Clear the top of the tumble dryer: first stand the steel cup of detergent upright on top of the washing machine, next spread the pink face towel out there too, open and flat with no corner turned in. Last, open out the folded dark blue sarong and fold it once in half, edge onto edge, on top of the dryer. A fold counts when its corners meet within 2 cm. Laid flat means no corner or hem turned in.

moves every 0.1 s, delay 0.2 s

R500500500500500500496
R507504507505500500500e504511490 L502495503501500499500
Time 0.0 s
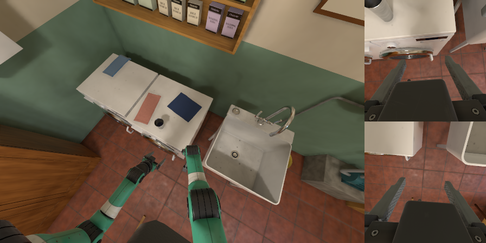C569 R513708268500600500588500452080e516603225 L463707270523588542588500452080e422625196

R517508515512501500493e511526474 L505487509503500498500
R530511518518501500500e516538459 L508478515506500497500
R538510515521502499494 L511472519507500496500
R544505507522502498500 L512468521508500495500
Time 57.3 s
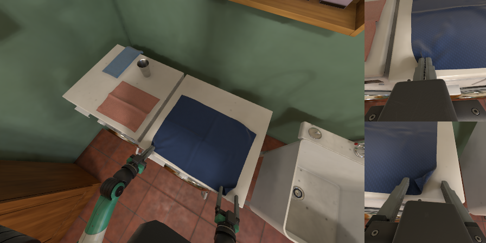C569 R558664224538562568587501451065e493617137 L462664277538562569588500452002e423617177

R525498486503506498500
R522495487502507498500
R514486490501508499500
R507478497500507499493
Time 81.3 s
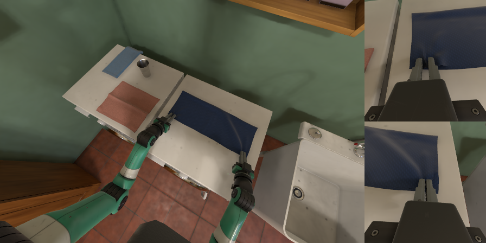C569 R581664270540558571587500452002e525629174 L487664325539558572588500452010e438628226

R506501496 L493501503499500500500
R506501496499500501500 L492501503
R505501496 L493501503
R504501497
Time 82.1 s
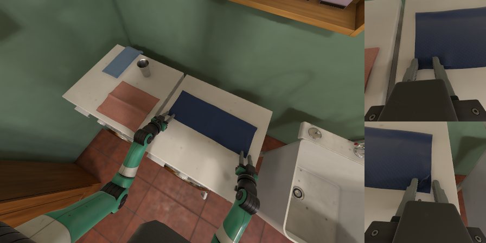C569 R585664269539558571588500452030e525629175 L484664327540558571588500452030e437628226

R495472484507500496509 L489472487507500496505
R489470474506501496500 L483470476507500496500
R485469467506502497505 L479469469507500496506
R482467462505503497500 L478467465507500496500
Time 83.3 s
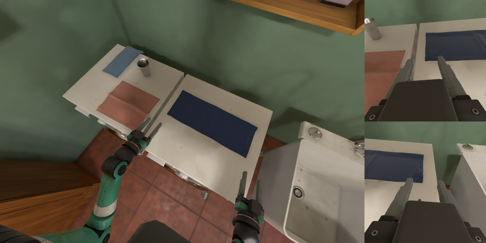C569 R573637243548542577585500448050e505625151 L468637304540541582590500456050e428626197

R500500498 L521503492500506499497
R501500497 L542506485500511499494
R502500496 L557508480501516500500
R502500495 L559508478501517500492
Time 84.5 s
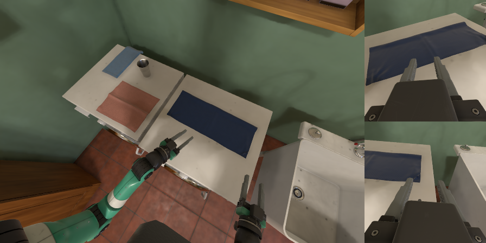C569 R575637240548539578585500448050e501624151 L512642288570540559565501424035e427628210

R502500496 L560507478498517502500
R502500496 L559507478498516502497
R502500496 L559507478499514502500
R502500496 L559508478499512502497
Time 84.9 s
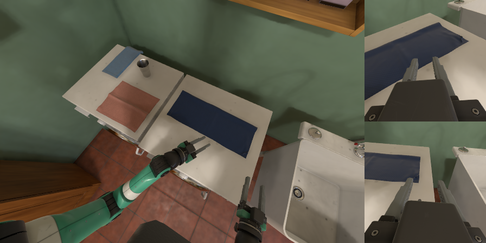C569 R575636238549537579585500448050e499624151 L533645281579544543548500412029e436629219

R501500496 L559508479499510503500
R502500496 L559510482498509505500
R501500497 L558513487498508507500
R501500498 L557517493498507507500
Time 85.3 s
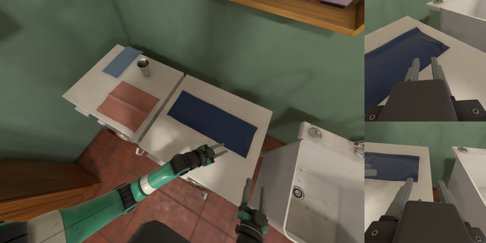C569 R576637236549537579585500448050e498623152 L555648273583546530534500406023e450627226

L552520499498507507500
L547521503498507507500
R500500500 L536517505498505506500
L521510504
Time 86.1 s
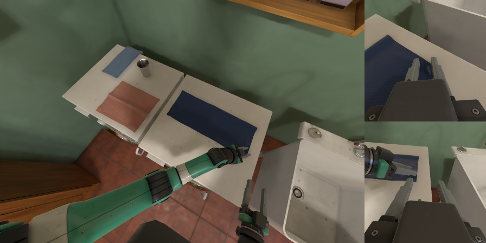C569 R577636235549536579585500448050e497623152 L585658271580558517521500402023e481608237

hold
L500504501
L500509503
L500511503
L499511502
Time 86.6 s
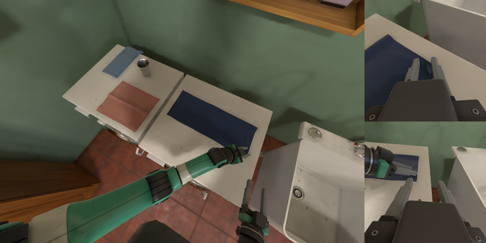C569 R577637235549537579585500448050e497623152 L585659271580558517521500402023e481608237

L499511500
L500510500
L500506500
L500503500500501500505
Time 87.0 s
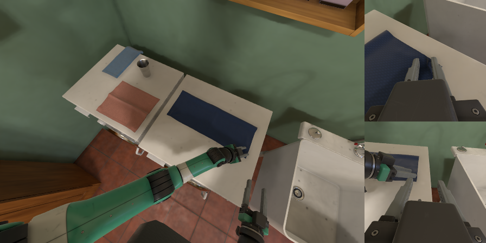C569 R577637235549537579585500448050e497623152 L585663272580558517521500402023e483607238

hold
L500501500500500500510
L500501499
L500501497500500500506
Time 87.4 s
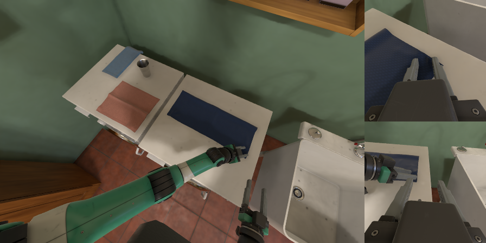C569 R577637235549536579585500448050e497623152 L585664272580557516520500402028e484605239

L500501496
L500501495
L500501495500500501500
L501501496
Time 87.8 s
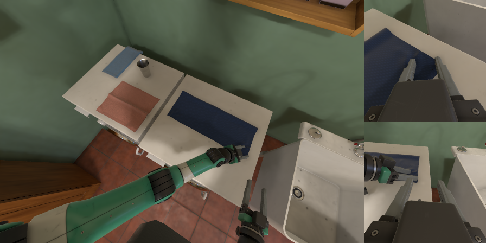C569 R577637235549536579585500448050e497623152 L585664272580557517521500402039e483606239

hold
L500500499500500500500
L499492499501500498500
L498483499501500495500
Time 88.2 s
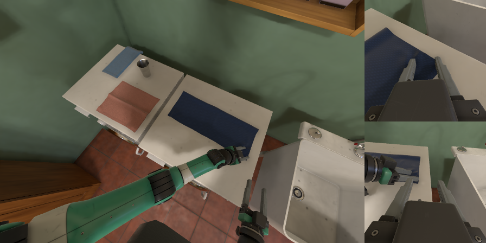C569 R577637235549536579585500448050e497623152 L586664270580558517521500402039e484606238

L490474498502499493500
L479471496502498492500
L464469493502497492500
L455468490501497492500
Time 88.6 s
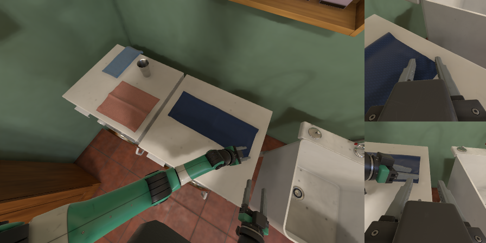C569 R577636235549537579585500448050e497623152 L584659270582554518521500402039e479611236

L449468490502497492500
L448468489502497492500
L448468489502496492500
L452470490502496492500
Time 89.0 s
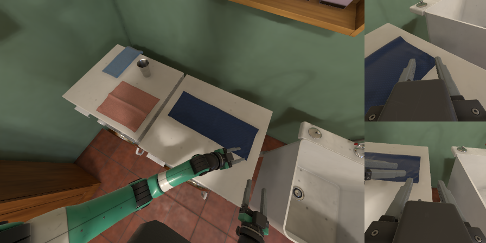C569 R576637235548537580585500448050e497623152 L570648267586546522524500403039e461623229

L467479493
L485490497501499497500
hold
hold
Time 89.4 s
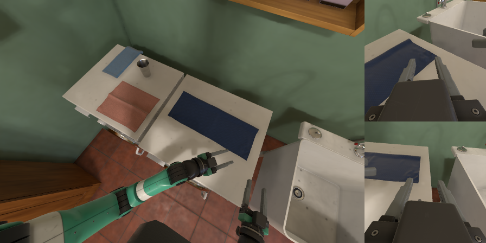C569 R576637235548537579585500448050e497623153 L552638263589538527529500404039e444628221

L500500500
hold
hold
hold
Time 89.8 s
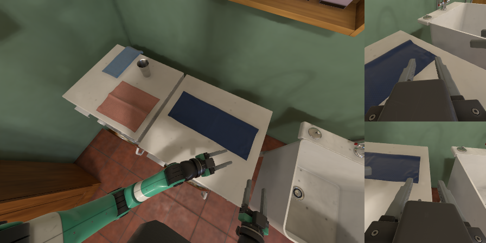C569 R577637235549537579585500448050e497623152 L552637263589537527529500404039e443628221

hold
hold
hold
hold
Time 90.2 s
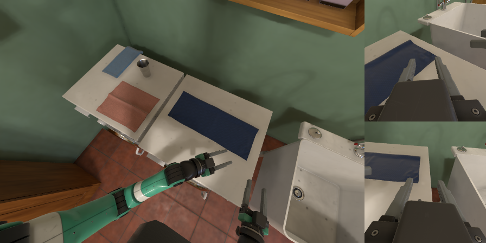C569 R577637235549537579585500448050e497623152 L552637263589537527529500404039e443628221

hold
hold
hold
hold
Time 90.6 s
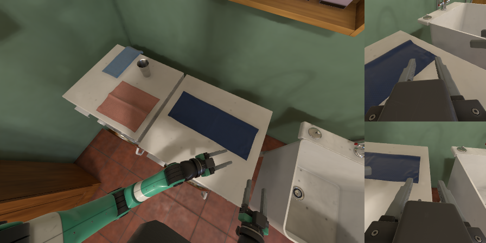C569 R577637235549537579585500448050e497623152 L552637263589537527529500404039e443628221

done
